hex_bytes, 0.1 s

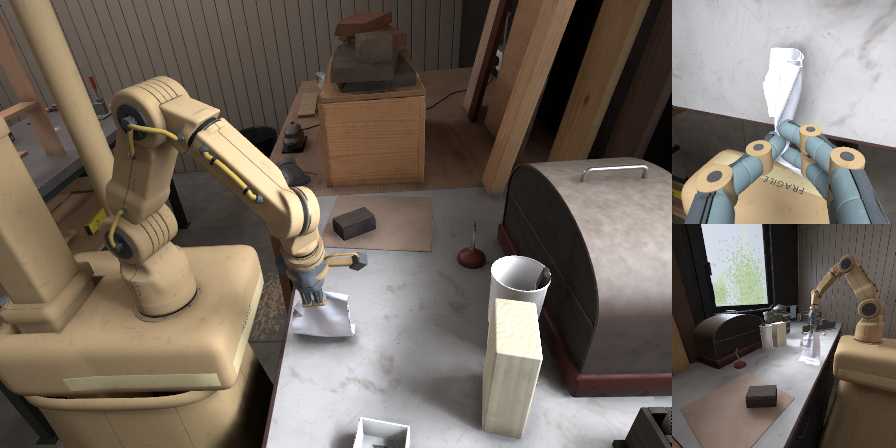R -79 480 532, 1 93 36, 0 36 -93, 0, tips 0 -6 123, 10 3 124, -10 4 124. Camera 644, -5 54 84, 100 9 0

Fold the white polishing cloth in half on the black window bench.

8007267387498097C7FFF800800800800800800800800800
